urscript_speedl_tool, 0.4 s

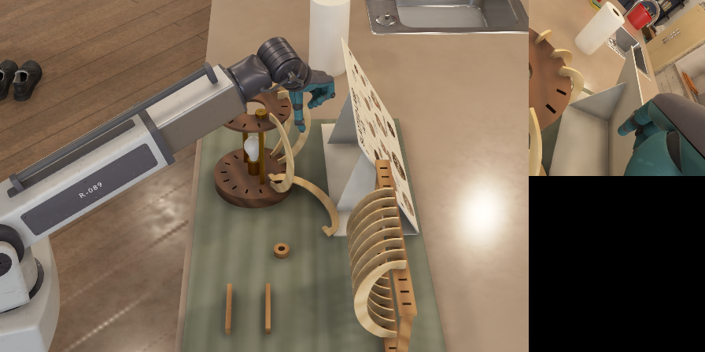R 87 1029 1417, 17 98 -3, 43 -5 90, 51, tips 15 -1 122, 16 94 121, 6 36 87, -9 31 78, -18 32 70. Base. Camera 2233, -1 65 76, 100 1 0

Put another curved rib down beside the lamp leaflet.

speedl(in_tool([-0.029, -0.067, 0.136, 0.08, 0.01, -0.02]), a=5)
rq_move(172)
set_thumb([0.000, 0.029, 0.000])
set_index([-0.002, -0.025, 0.004])
set_middle([0.000, 0.000, 0.000])
set_ring([0.000, 0.000, 0.000])
set_little([0.000, 0.000, 0.000])
set_base([0.000, 0.000, 0.000])
